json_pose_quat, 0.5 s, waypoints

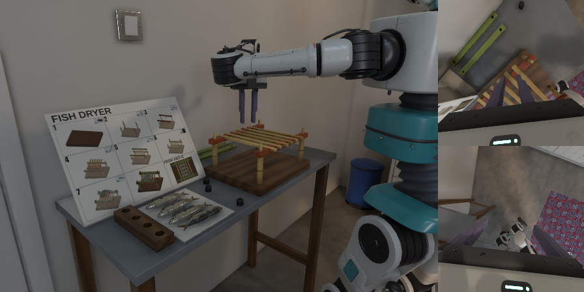R 340 -272 263, 0 0 -100, -77 -64 0, 128. L 477 338 168, 0 -1 -100, -6 -100 1, 32. Base. Camera -530 732 412, 92 -25 -31, -27 -96 0
{"right": {"position": [0.340, -0.272, 0.263], "rotation": [0.001, -0.906, 0.423, 0.000], "gripper": 0.128}, "left": {"position": [0.477, 0.338, 0.168], "rotation": [0.003, 0.999, -0.032, -0.002], "gripper": 0.032}, "base": [0.000, 0.000, 0.000]}

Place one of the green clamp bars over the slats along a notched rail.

{"left": {"position": [0.539, 0.409, 0.134], "rotation": [0.002, 0.946, -0.324, 0.000]}}
